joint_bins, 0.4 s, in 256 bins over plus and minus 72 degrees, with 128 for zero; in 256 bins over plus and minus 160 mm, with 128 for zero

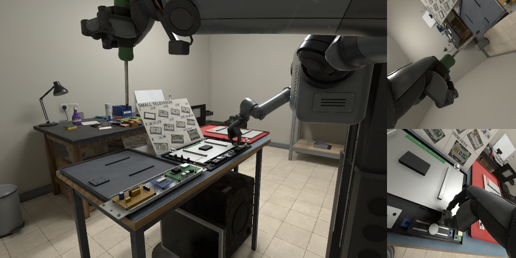R joints -23 80 -22 137 19 -70 91, 371 -350 39, -15 4 -99, 83 -54 -15, 10, tips 16 26 124, 25 60 125, 6 45 63, -14 43 56. L joints 120 144 -120 116 -44 22 41, 513 493 453, 88 45 -12, -44 89 13, 0, tips 23 -35 94, 25 -44 66, 6 -38 65, -13 -38 60. Torso joints 725. Base. Camera 202 795 370, 34 -92 -22, -94 -34 -1

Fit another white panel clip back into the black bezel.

129 127 126 127 127 128 128 1 128 128 128 128 128 128 128 128 128 128 128 128 128 128 128 128 128 128 128 0 128 128 128 128 128 128 128 128 128 128 128 128 128 128 128 128
